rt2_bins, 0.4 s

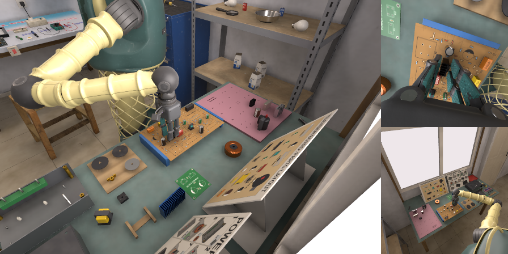R 428 -635 71, 0 0 -100, -84 54 0, 23. Base. Camera 644 -1177 629, -18 71 -68, 97 24 0

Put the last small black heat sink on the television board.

0 128 128 138 128 128 128 202 128 128 128
